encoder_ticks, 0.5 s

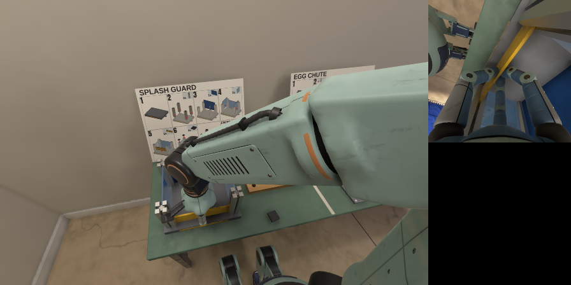R joints -39 -3 129 -9 48 45, 238 196 69, -4 -2 -100, 100 0 -4, 1, tips 0 -10 146, 5 5 146, -6 5 145. Torso joints 145. Base. Head -12 48. Camera 61 194 574, 65 -14 -74, -21 -98 0
1606,2014,3518,1943,2589,2560,1,0,-10,146,5,5,146,-6,5,145,145,0,0,2048,1912,2594

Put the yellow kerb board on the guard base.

1606,2014,3518,1943,2588,2560,6,0,-14,147,8,7,146,-9,7,145,145,0,0,2048,1914,2594
